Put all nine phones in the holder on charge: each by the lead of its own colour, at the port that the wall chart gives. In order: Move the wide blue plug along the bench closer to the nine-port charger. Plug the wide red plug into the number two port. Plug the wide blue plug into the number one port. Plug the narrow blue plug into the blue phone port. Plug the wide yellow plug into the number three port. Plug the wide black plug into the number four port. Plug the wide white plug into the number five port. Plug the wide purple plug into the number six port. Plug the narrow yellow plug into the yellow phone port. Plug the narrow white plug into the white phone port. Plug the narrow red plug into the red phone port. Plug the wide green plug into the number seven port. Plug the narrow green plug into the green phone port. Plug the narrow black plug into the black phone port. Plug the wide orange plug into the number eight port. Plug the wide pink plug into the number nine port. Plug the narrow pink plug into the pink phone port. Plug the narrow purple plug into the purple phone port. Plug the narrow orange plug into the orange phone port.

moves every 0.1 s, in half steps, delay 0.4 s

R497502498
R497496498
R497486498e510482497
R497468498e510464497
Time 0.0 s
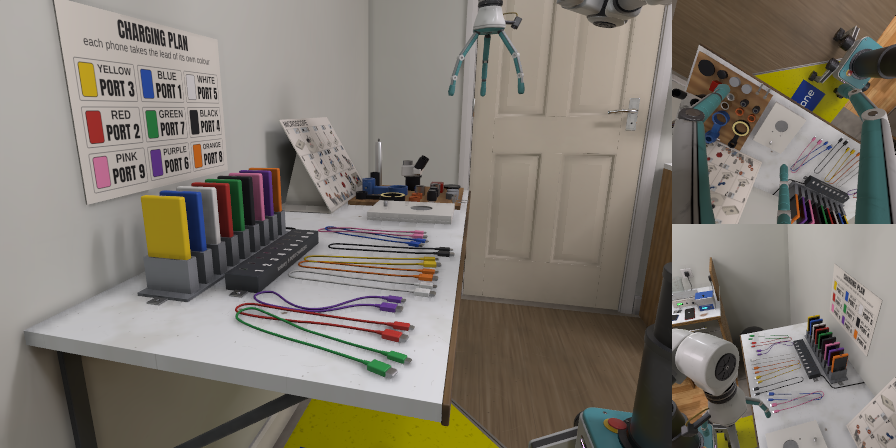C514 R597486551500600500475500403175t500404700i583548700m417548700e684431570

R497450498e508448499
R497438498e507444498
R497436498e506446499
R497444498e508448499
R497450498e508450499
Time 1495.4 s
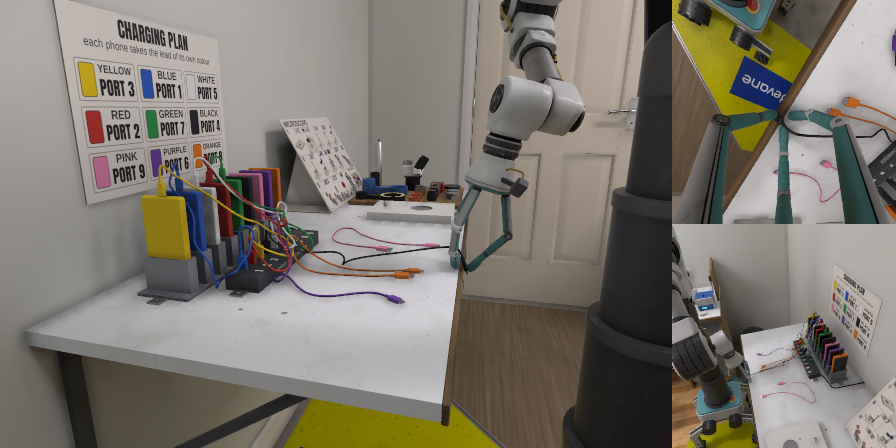C514 R556566440476597508407474528019t500481701i512507700m486507700e604446504

Rt500504497
hold
Rt500505499
Rt500505501
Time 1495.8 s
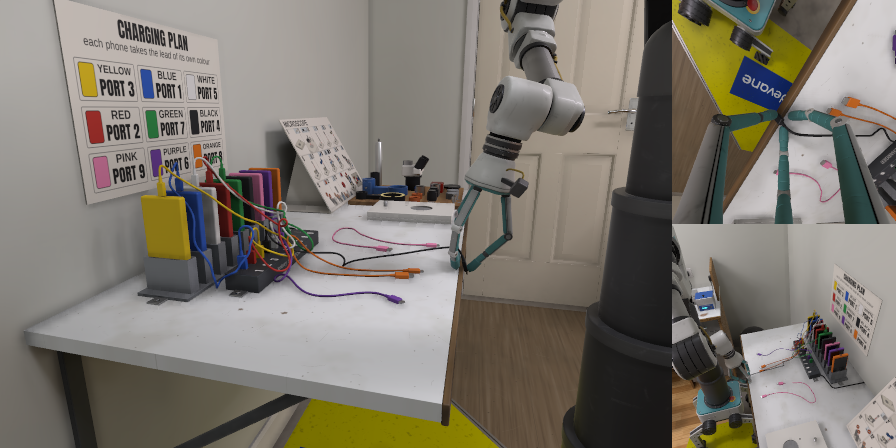C514 R556566440476597508407474528019t500482700i512507700m486507700e604446504

Rt500503501i494496499m507497500
Rt500504502
Rt500505501i495497500m506497500
Rt500507500m503498500
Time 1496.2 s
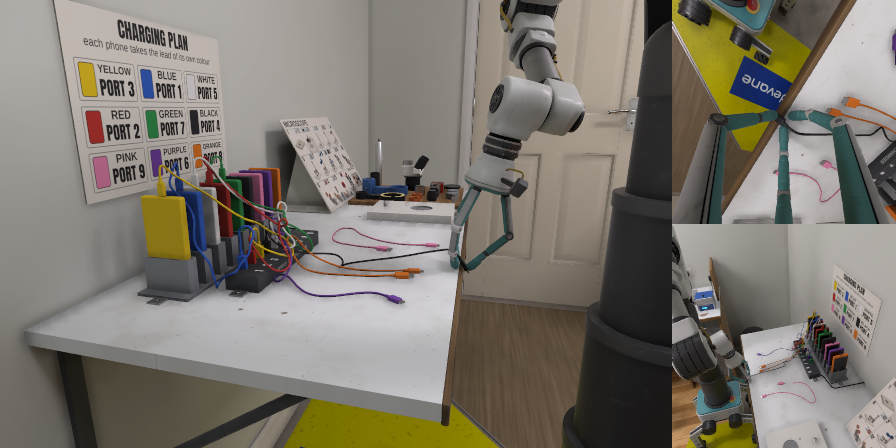C514 R556566440475597508408474528019t500482698i512507700m486507700e604446504

Rt500510497
Rt500511497
Rt500510497
Rt500508497
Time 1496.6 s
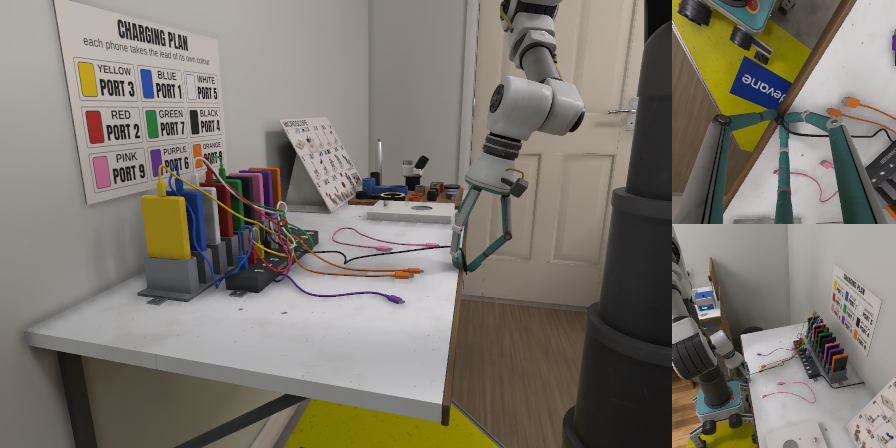C514 R556566440476597508407474528009t500481702i506503699m494504700e604446504

Rt500507497i499499499
Ri498499499
Rt500507497
Rt500508496m501499499
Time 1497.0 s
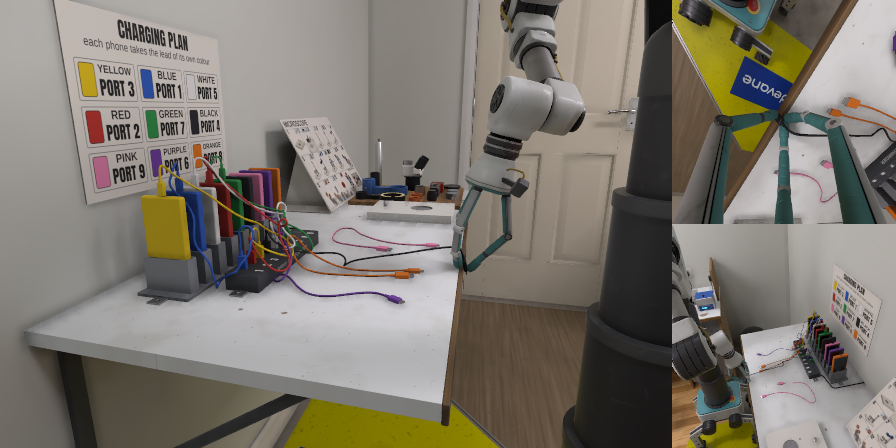C514 R557566440476597508407474528007t500483701i506503700m494504700e604446504

Rt500509497
Rt500510498i499500500
Rt500508499m502498499
Rt500507500
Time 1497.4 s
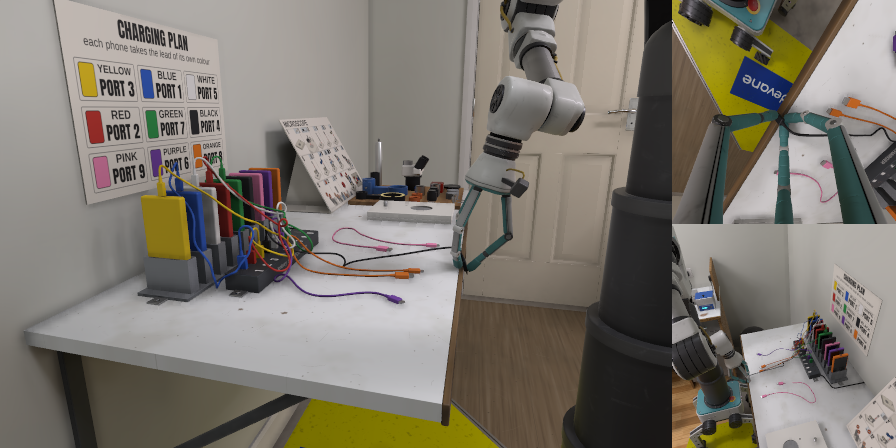C514 R557566440476597508407474528007t500483699i506503699m494503700e604446504

Ri500499500m503497499
Rm502499500
Rt500508498m501500500
Rt500510497m500501500
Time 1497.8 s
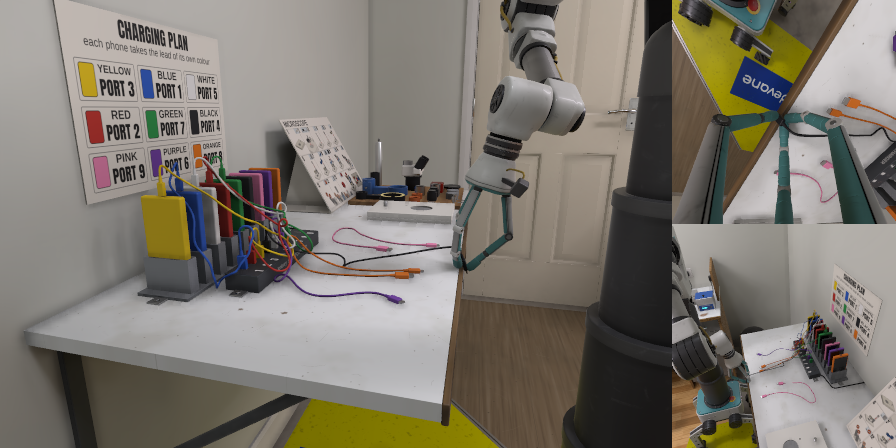C514 R557566440476597508407474528007t500484700i506504700m494503699e604446504

Rt500510496
R496502502502500504500
R499504502503500512500
R502504501506500519500i499500499m501498500
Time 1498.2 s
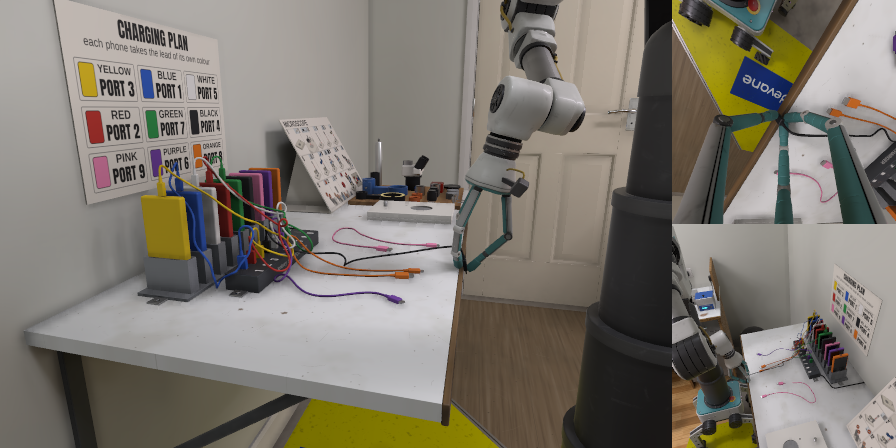C514 R557566440476597508407474528007t500483701i506503700m495503700e604446504

R502504501504500518500i498499499
Rt500510498m501497499
Rt500509498i497498498m501496498
Rt500508499i497498499m502496498
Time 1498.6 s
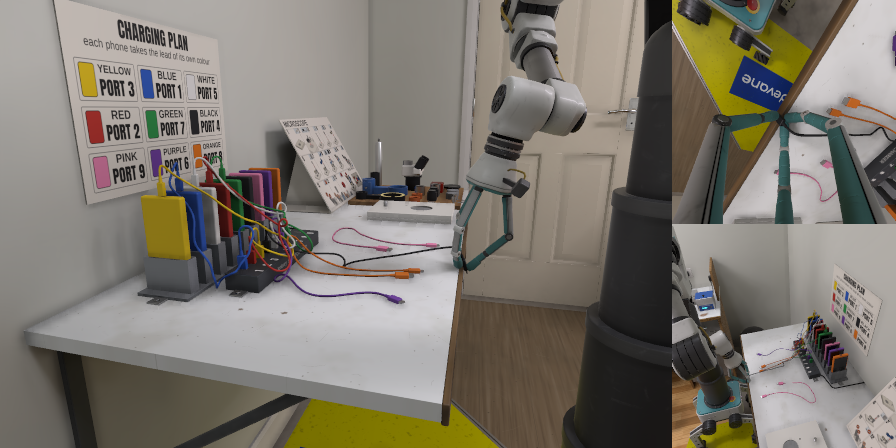C514 R557566440473596509408471528007t500484699i506503700m494504700e605447504

Ri497498499
hold
Rt500501499i501501501m500501501
Rt500502498
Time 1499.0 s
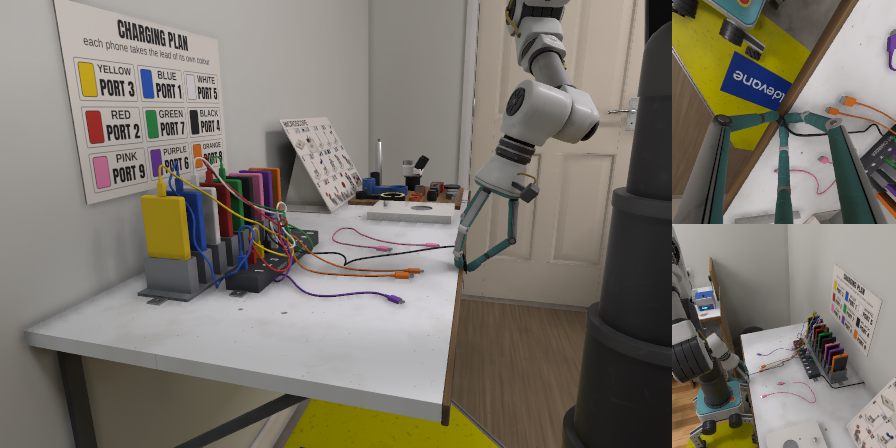C514 R557566440467594510410466527006t500484700i505503699m494502699e606448504

Rt500502499i498499500m503500500
Rt500509497i491495496m510495496
Ri491495496
hold
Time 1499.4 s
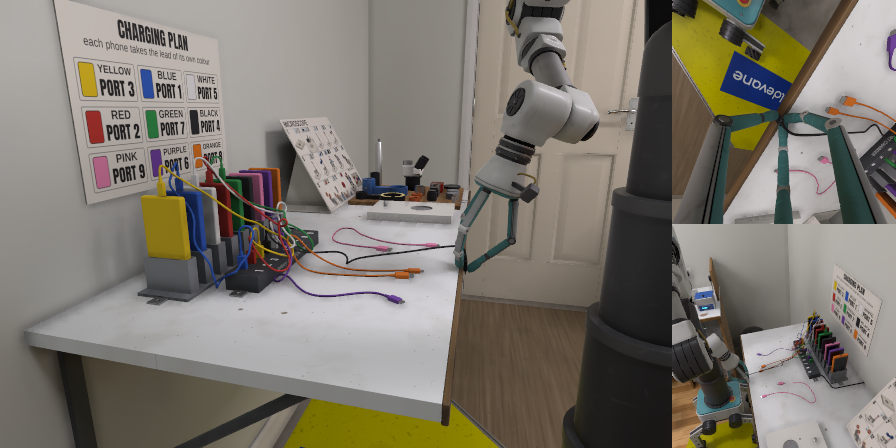C514 R557566440467594510410466527008t500482700i506503700m494503700e606448504

R499502502
R504502501
R510500497
R511492498
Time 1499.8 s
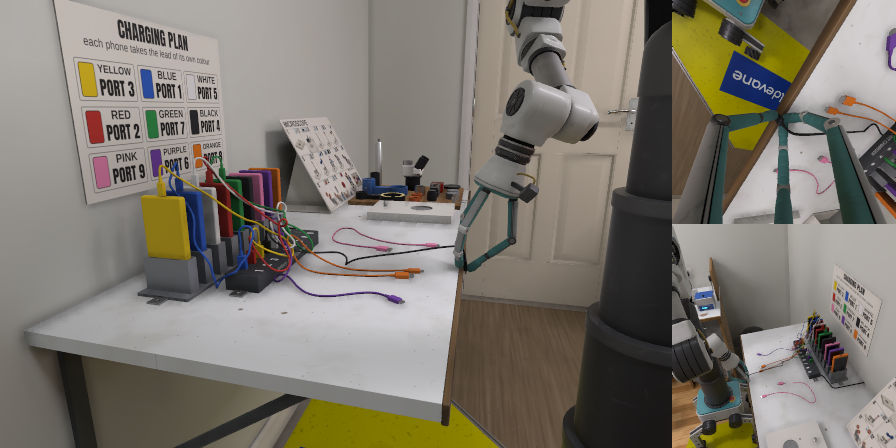C514 R557566440467594510410466527005t500483699i505501699m496501699e606448504

R508480499
R502464501t500508498i491495496m509496496
R496454502t500509497i489494495m511495495
R494464501t500510497i488494494m512494494e498480509
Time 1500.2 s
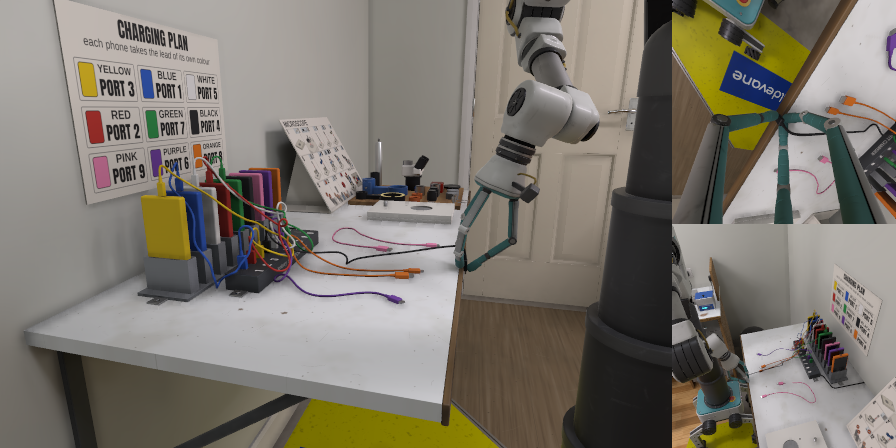C514 R557565440467594510410465527003t500485699i504502699m496502699e607448504

Rt500511497i487493494m513493494
Ri485492493m514492493
Rt500512496i484491492m516491492
Rt500513496i483490492m517490492
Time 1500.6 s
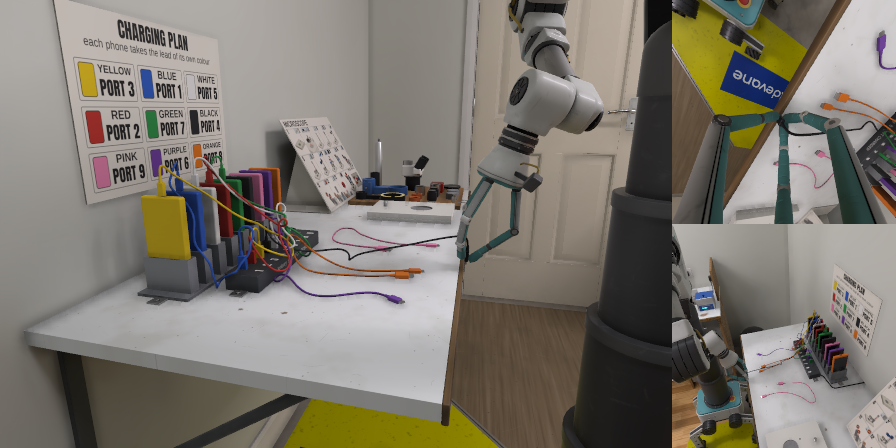C514 R557559440467594510410465527003t500486698i504502699m496502699e609444505

Rt500514495i481490491m518490491
Rt500515494i480489490m520489490
Rt500516494i479488489m521488489
Rt500517494i478487489m522487489
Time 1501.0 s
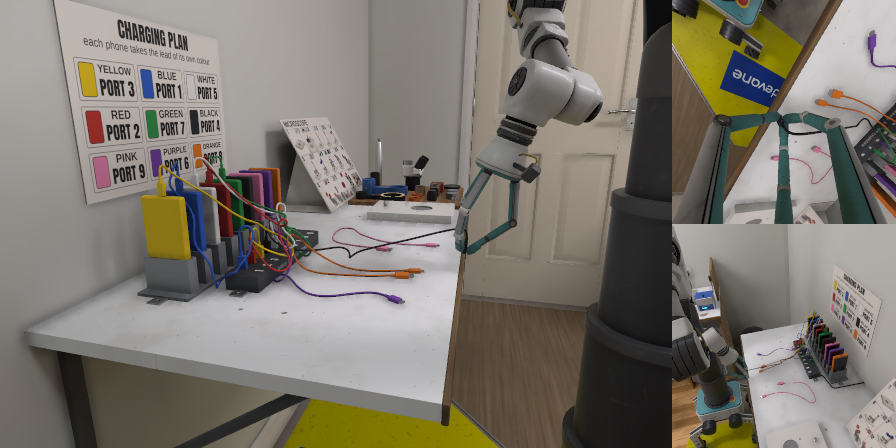C514 R557558440467594510410465527002t500486699i504502699m496502699e608444505

Rt500518494i476486488m523487488
Rt500519493i475486487m525486487
Rt500520492i474485486m526485486
Rt500521492i473484485m527484485
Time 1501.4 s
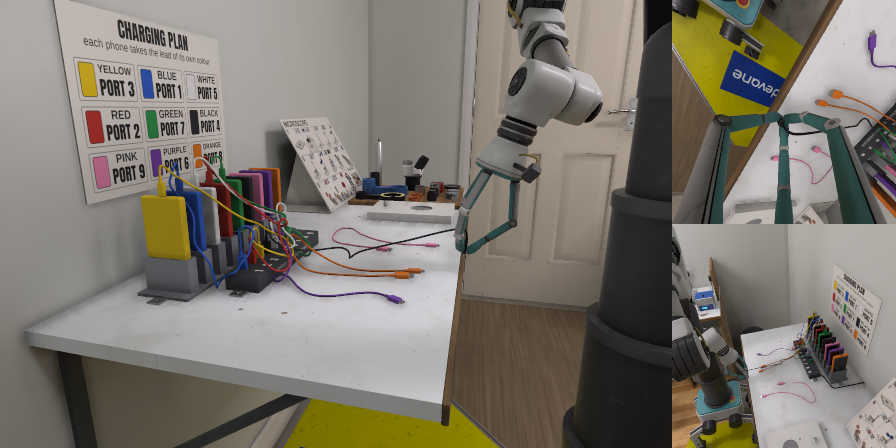C514 R557558440467594510410465527001t500487698i504502699m496502699e608444505

Rt500522491i472484484m528484484
R494496501500496500500t500523491i471483483m529483483
R471478508501486498500t500524490i469482482m531482482
R448460516500476497500i468481481m532482481
R430448523500470497500t500525489i467481480m533481480
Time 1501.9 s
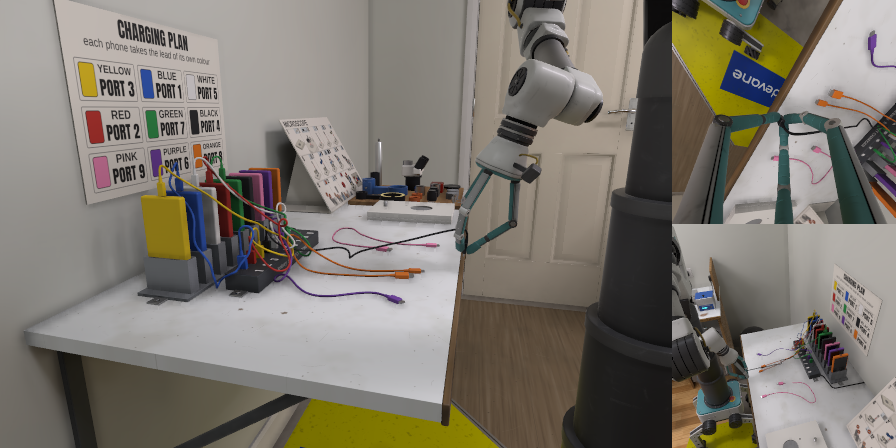C514 R557558440467594510410465527001t500488698i504502698m496502699e608444505

R425444524498466496500t500526489i466480479m534480479
R420444523499462494500t500527488i465479478m535480478
R419444522499458494500t500528488i464479477m536479477
R419446522499456494500t500529487i463478476m537478476
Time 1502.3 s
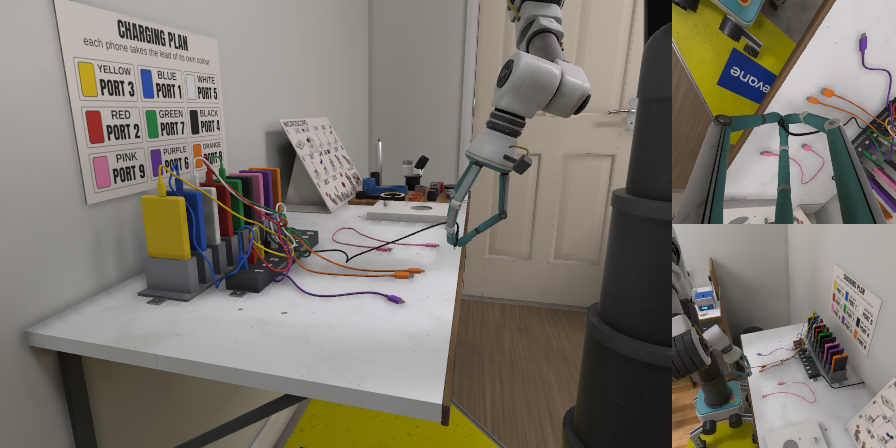C514 R548551443467594506407467515001t500488697i503502698m497502698e608439507

R419446522499454494500t500530487i462477475m538478475e474454511
R419448522499454494500t500531486i461477474m539477474e466456509
R419448522499454494500i459476473m540476473e461458508
R420450520499454494500t500533485i458476472m542476472e454462505
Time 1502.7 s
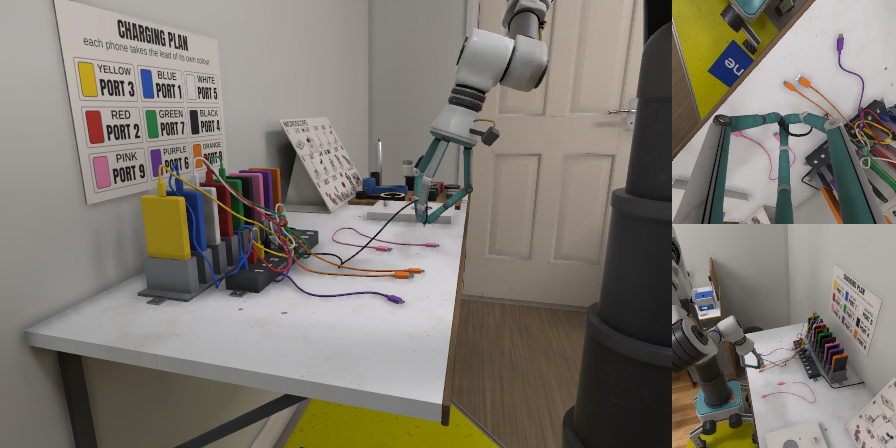C514 R536543446470595498405470495000t500488697i503502698m497502698e607430510

R420450520499454494500t500533484i457475470m543475470
R417450521499452494500t500534483
R416450522499454494500t500535483i456474468m545474468
R412452521499454494500i455473468
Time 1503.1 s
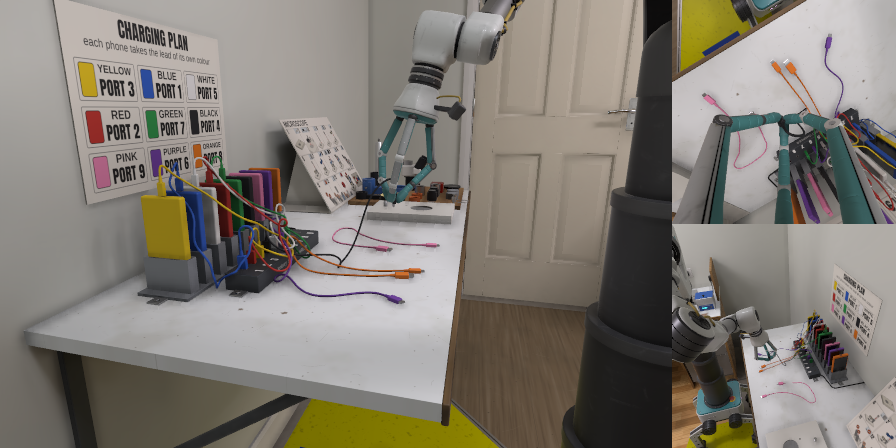C514 R522534449475596490409473469000t500489697i503502698m497502698e602423511

R408452523499454494500
R404456525499454494500e405464484
R399458525499456494500e401466479
R399462525499458494500e394472471
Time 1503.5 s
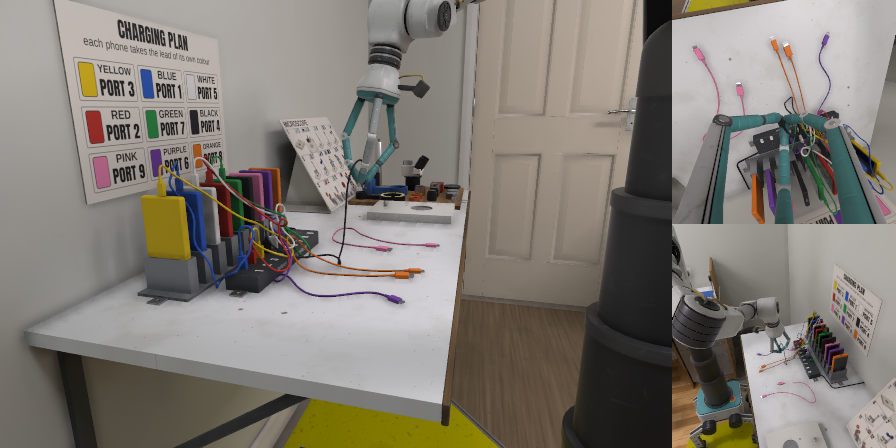C514 R507525453481597483420475445000t500489697i503503698m497502698e592417511

R399466525499460494500e398480466
R398468526499462494500e397484461
R398470526501464496500
R398476526501466496500
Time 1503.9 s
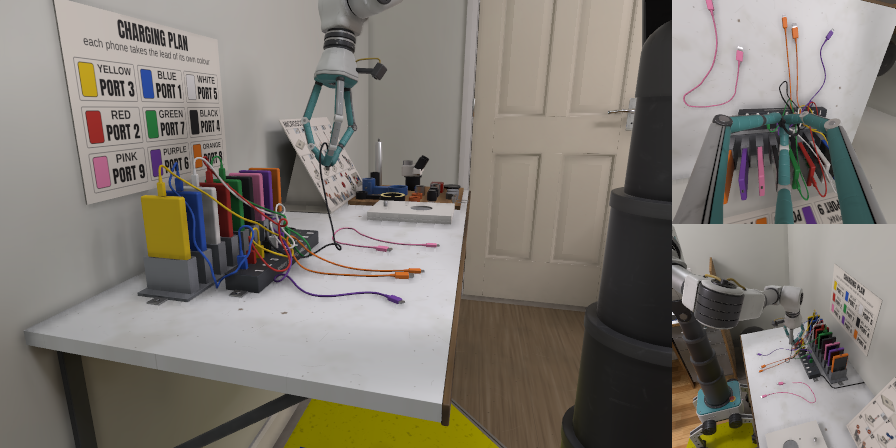C514 R490518457490597478437477426000t500489697i503503698m497502698e576412508

R399482525501470498500
R408494519500476497500
R417504518501482498500e409516435
R421512516501486498500
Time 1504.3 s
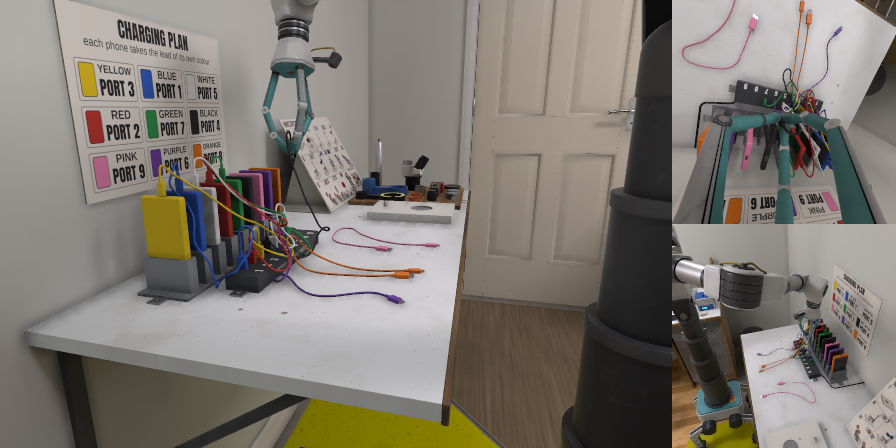C514 R471512462499597476456478413000t500489697i503503698m497502698e559410501

R425516517502490501500
R438524513500492500500
R452530511502494501500
R475536506
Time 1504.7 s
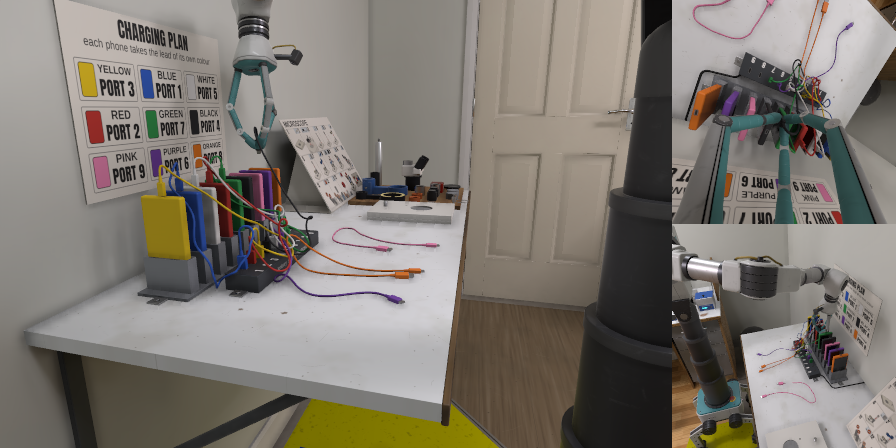C514 R455513465503597476465479409000t500489697i503503698m497502698e544412491

R490536503
hold
R503512502
hold
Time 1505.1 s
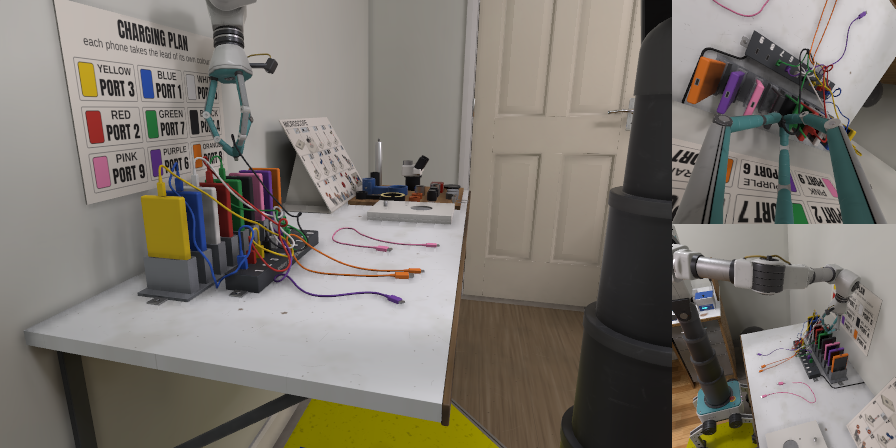C514 R447517466504597476468479408000t500489697i503503698m497502698e534418481

hold
hold
hold
hold
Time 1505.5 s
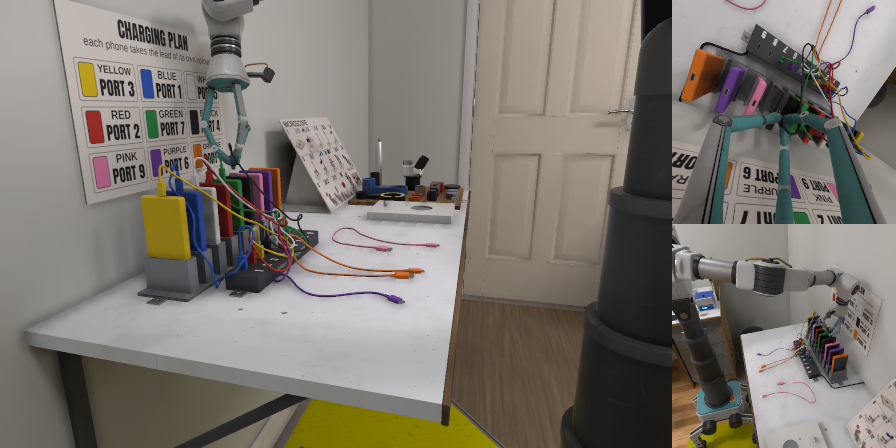C514 R447520467504597477469479407000t500489697i503503698m497502698e533419480

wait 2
R506504499
R506510499
R507514500
R506516499
R506514499
R506514499
hold
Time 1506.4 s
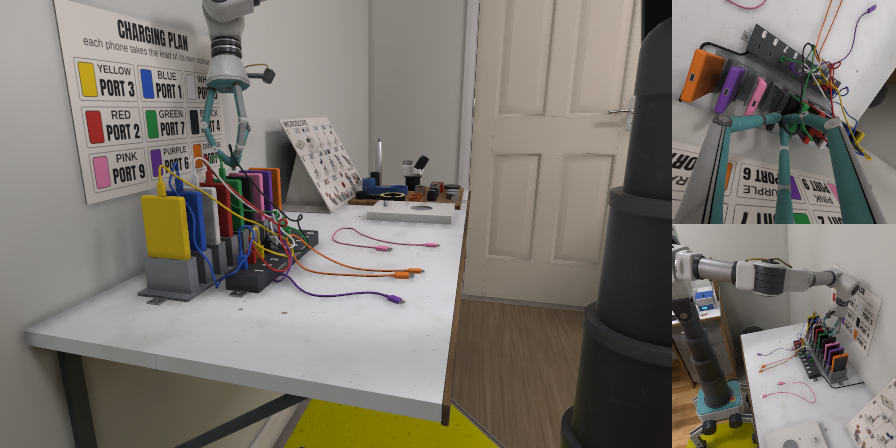C514 R447521467504597477468479407000t500489697i503503698m497502698e534420480

hold
R504504501
hold
hold
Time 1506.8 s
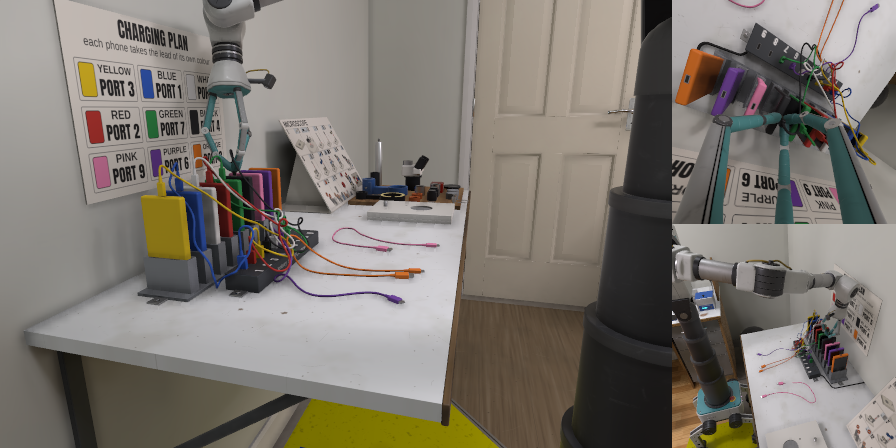C514 R447523466504597477468479407000t500489697i503503698m497503698e533421480

R506500502498500503500
R509496502497500508500e509494512
hold
R506496502
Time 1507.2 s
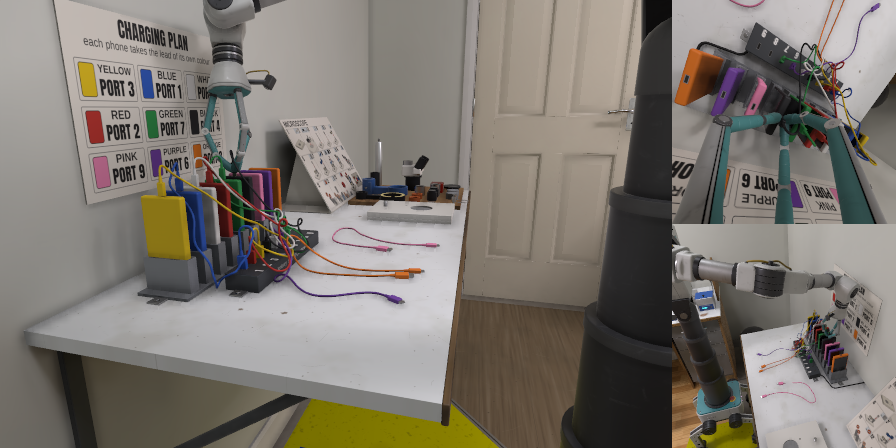C514 R447523466504597477468479407000t500489697i503503698m497503698e533421480

R502500501
R502504501
R503508500500496500500
R506508502498492499500
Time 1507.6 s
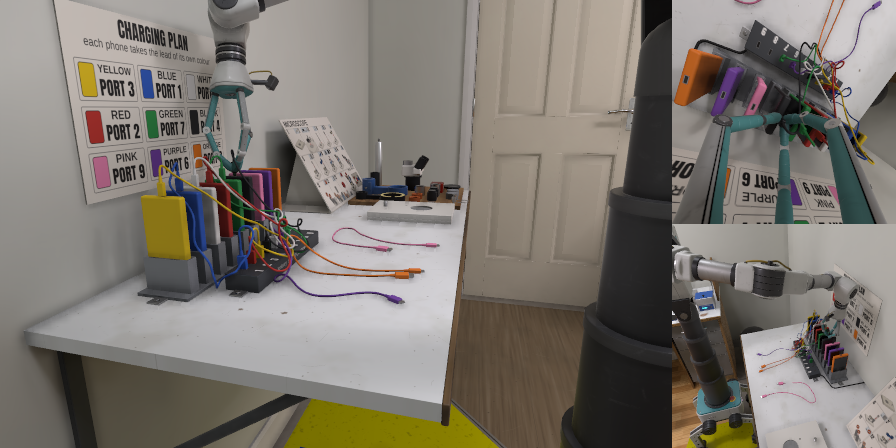C514 R448523467500597476469477408000t500489697i503503698m497502698e536420483

R506510502497488498500
R505512504495490496500
R508512503494498501500
R508510503496508505500
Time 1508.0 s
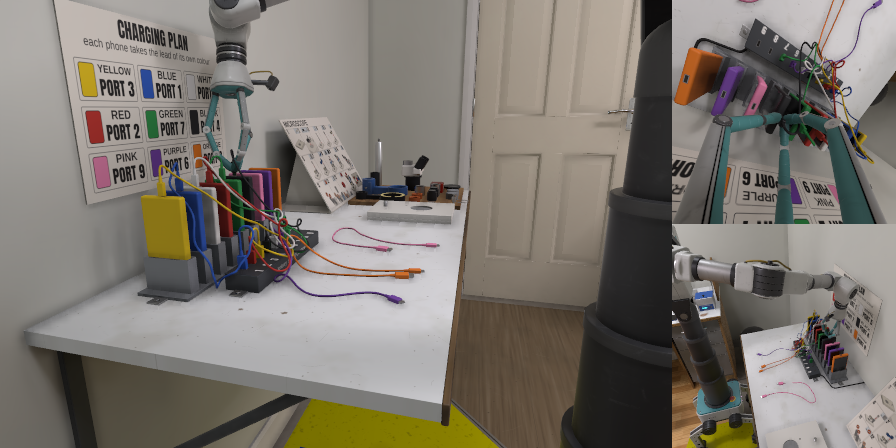C514 R448523467501597476470477407000t500489697i503503698m497503698e535420482

R510508503503514510500
R511508498508518509500
R508508496512516504500
R505508496510512497500
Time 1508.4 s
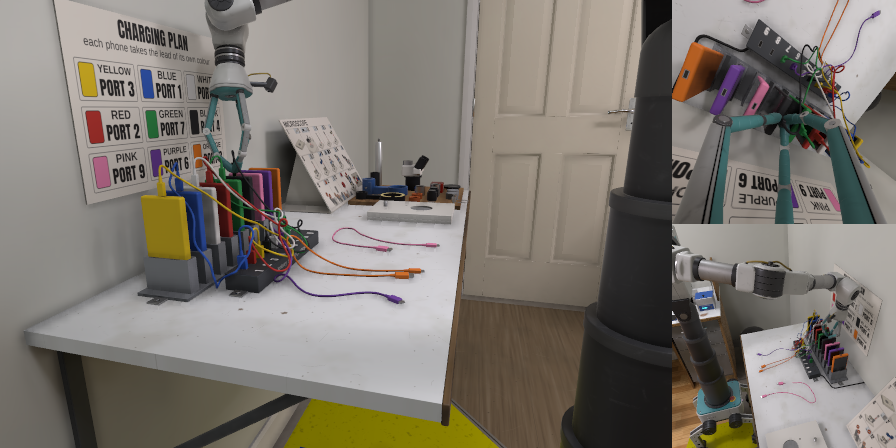C514 R448524467501596473473474407000t500490696i503503698m497503698e535422482

R501508498505502494500
R502508501498494493500
R503508502494490495500
R505508504494492498500
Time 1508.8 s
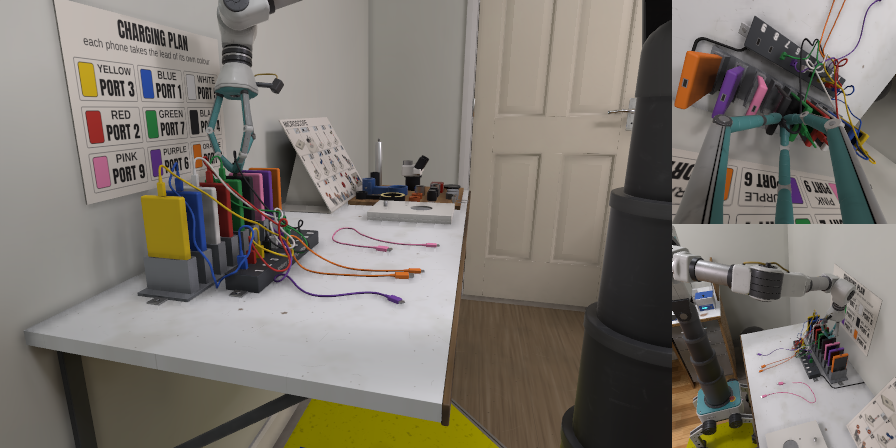C514 R448524467496598478466478409000t500490696i503503698m497503698e538420485

R506508502496494499500
R506508502
hold
hold
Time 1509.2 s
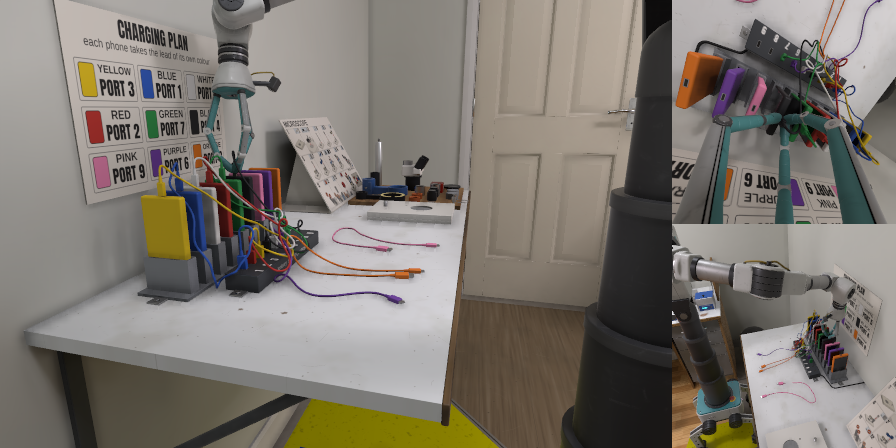C514 R448524467500597477468478408000t500490696i503503698m497503698e536421483

R504508501
R503508500
R502508501500496500500
R502508501500492500500
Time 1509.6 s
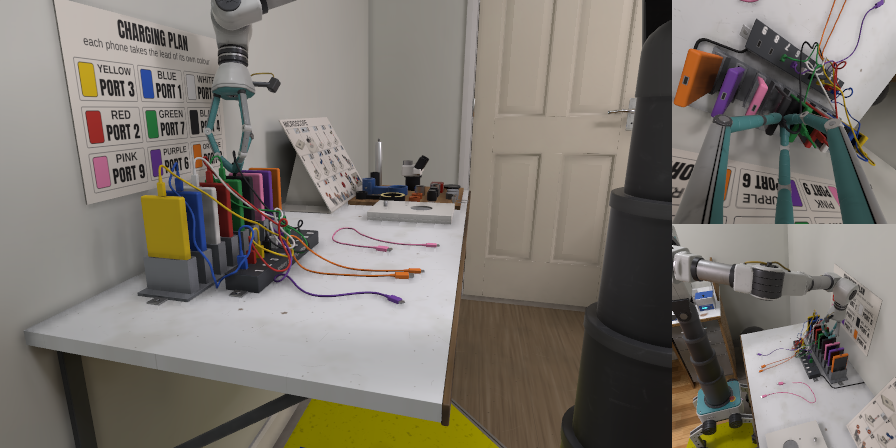C514 R448524467500597476470477408000t500490696i503503698m497503698e536421483

R502508501497490500500
R503508502497492500500
R504508501500508500500e492500491
R503508500506522499500
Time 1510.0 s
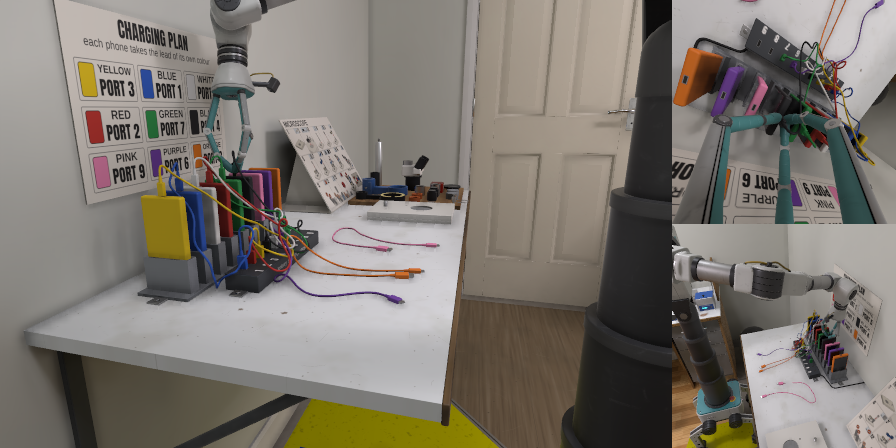C514 R448524467500597476471477407000t500490696i503503698m497503698e535421482

R503508500503518500500
R504508501500502500500
R505508504497492500500
hold
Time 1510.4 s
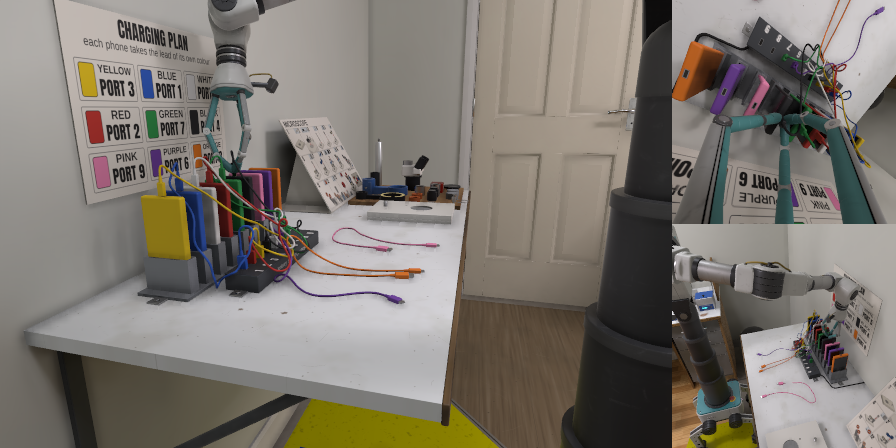C514 R447524467500597475472476407000t500490696i503503698m497503698e535421482

R504508501
hold
hold
R504510501500496500500
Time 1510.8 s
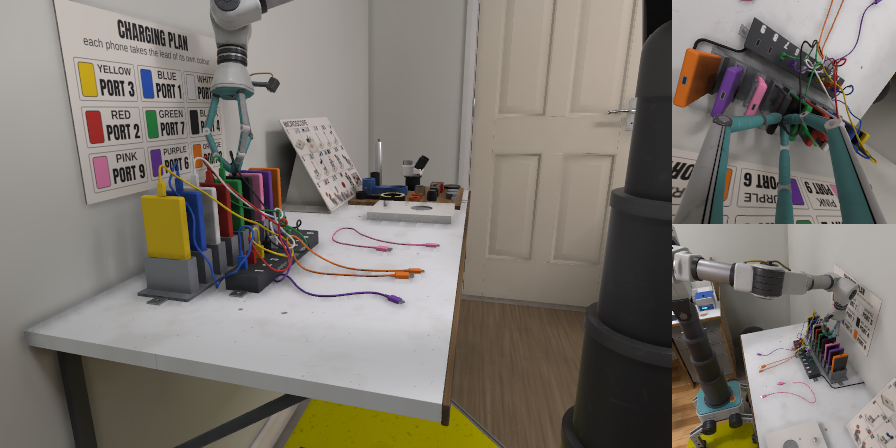C514 R447524467500597475469476408000t500490696i503503698m497503698e535421482

R504510501498490499500
R503512502497486498500
R503514502496488499500
R503514502494498501500
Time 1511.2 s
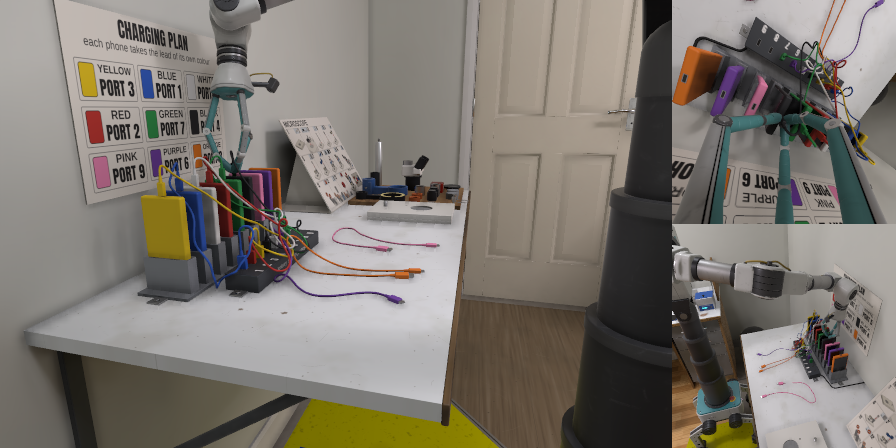C514 R447524467500597475470476408000t500490696i503503698m497503698e535421482

R506512502495508504500
R507510500501518506500
R508510499509522504500
R505510496513522500500
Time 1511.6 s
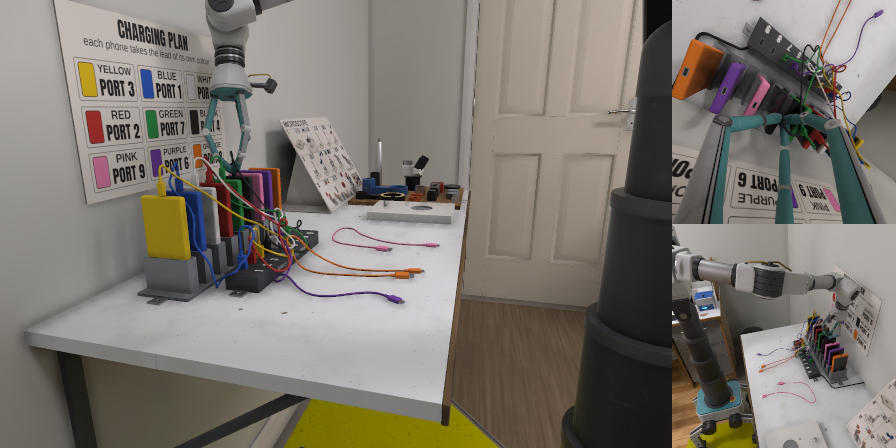C514 R447524467502596473475474407000t500490696i503503698m497503698e534422480

R504510495512516497500
R501510498506504495500
R502510501498492496500
R503510502494488498500
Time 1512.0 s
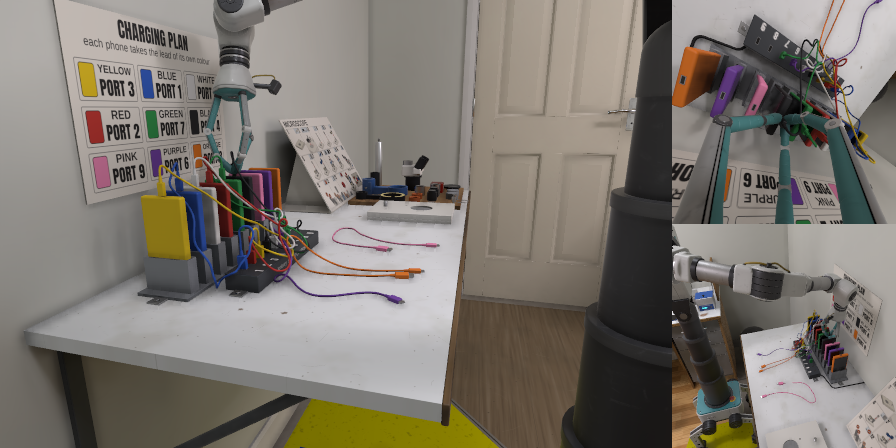C514 R447524467497597477465478409000t500490696i503503698m497503698e537421484

R505510504493488500500e483512480
hold
R506510502497496500500
hold
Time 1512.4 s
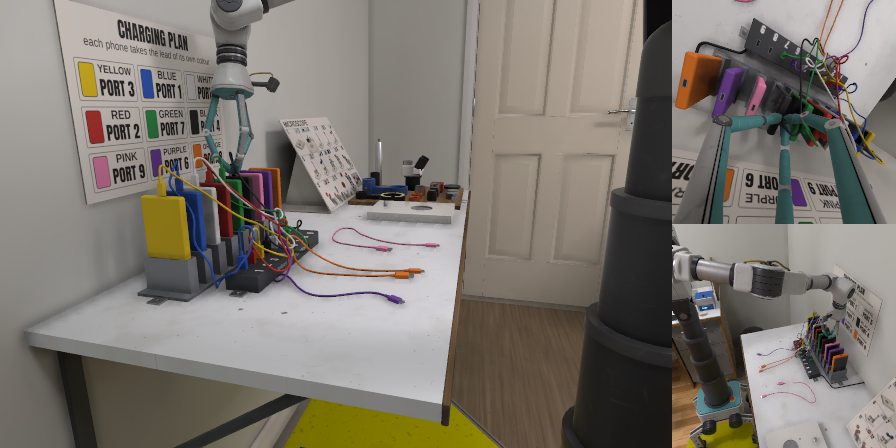C514 R447524467500597477467478408000t500490696i503503698m497503698e535421482

hold
R504512501498496499500
R504512501498492499500
R504514501497490498500
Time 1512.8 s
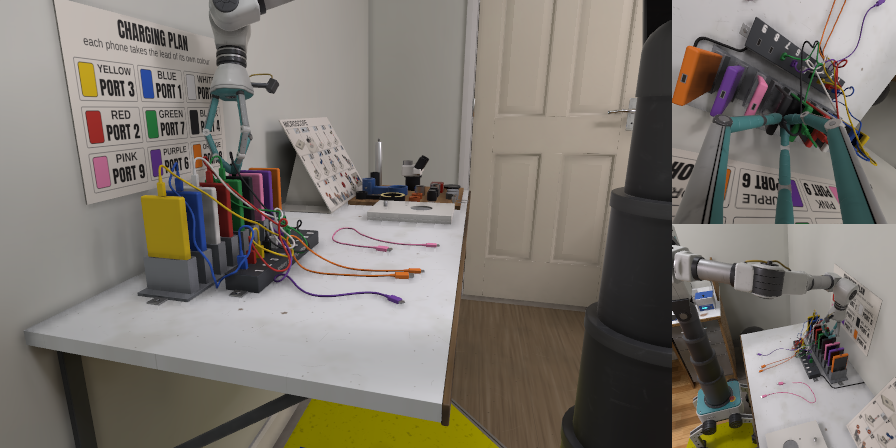C514 R447524467500597476469477408000t500490696i503503698m497503698e535421482

R506516502496490499500
R505516504494498501500
R508516503496506502500
R506514502502514504500
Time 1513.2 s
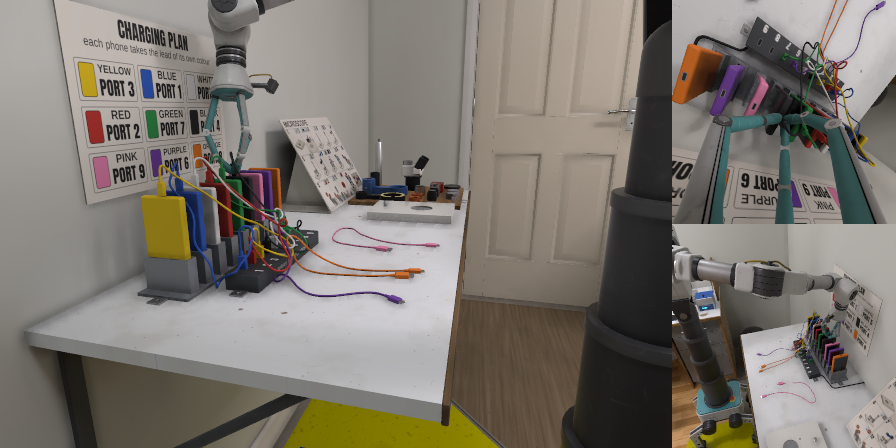C514 R447524467502597475473476407000t500491696i503503698m497504698e534421481

R508514499506518505500
R505514496510516503500
R504514498510512497500
R501514498505502494500
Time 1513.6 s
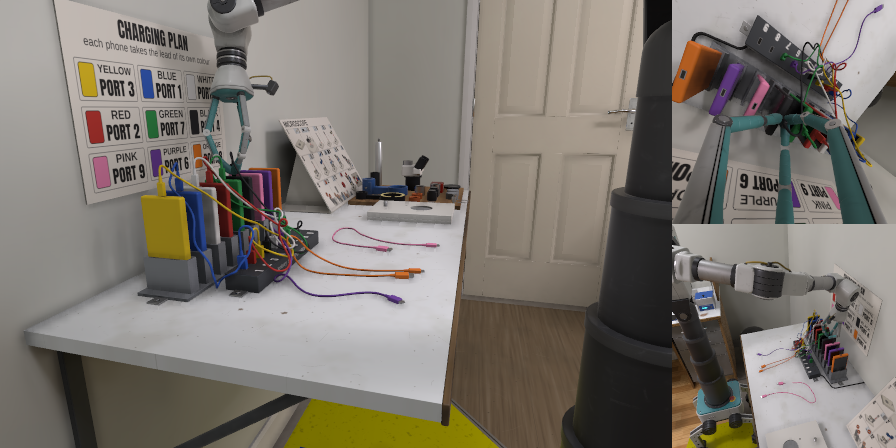C514 R447525467500596473471474408000t500491695i503504698m497504698e535422482

R502514501499494494500
R503514502494490498500
R506514505494492501500
hold
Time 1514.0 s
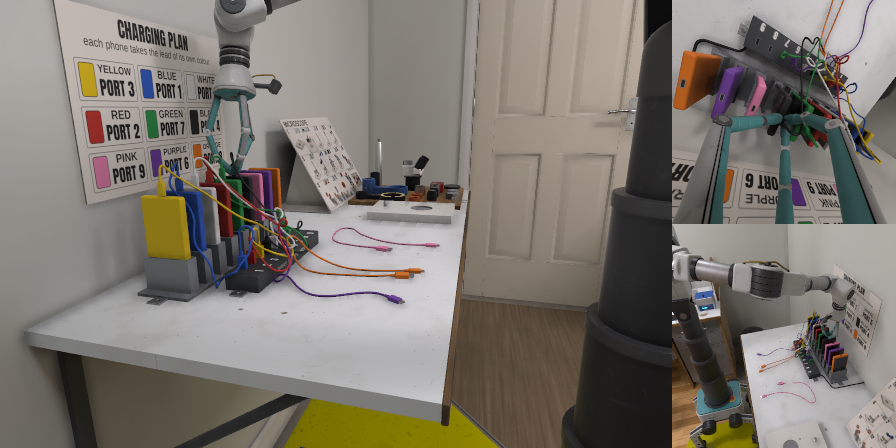C514 R447525467498598478465479409000t500491695i503504699m497504698e536420483

R506512502
hold
hold
hold
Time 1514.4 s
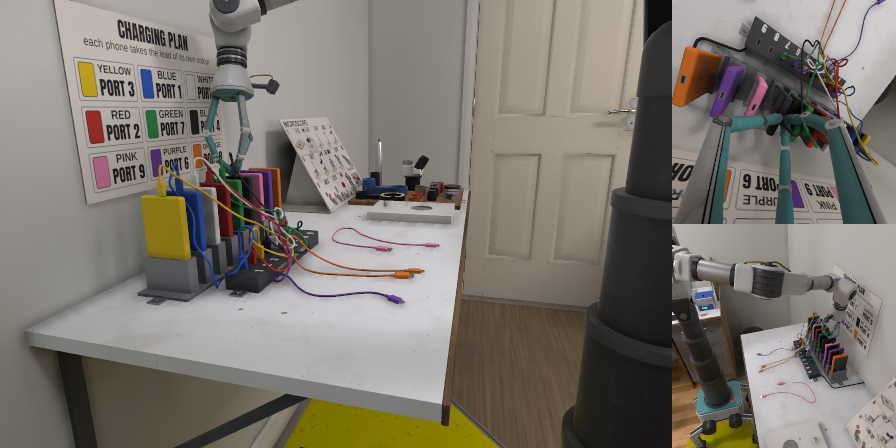C514 R447525467499597476469477408000t500491695i503504699m497504698e535422482

R504508501
R504504501
R504502501
R506500502
R506500502
R506500505
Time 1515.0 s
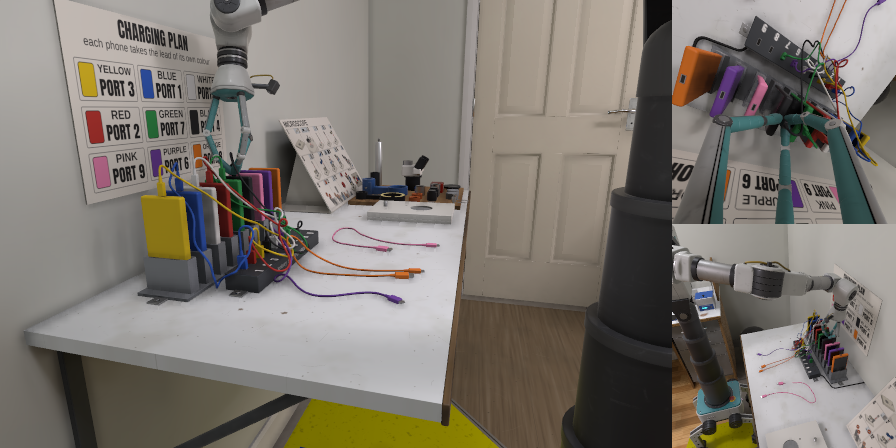C514 R447525467500597476469477408000t500491695i503504699m497504698e535421482

hold
hold
hold
hold
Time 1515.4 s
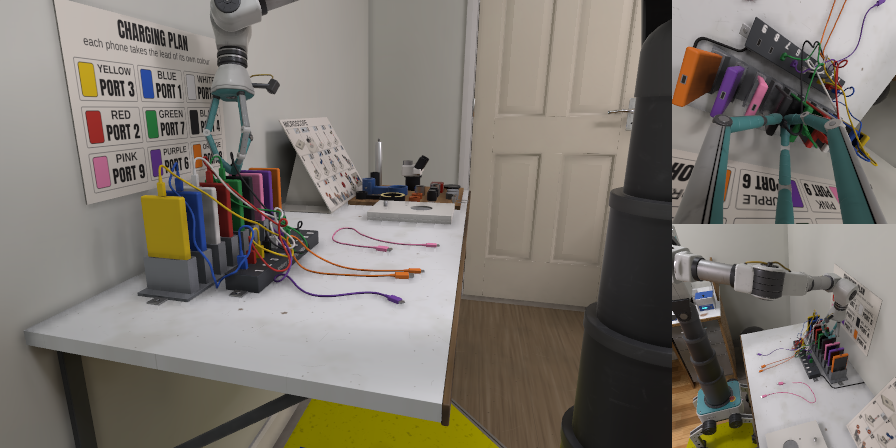C514 R447524467500597476469477408000t500491695i503504699m497504698e536421483

R503502500
R500502500
hold
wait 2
R504508501498496499500
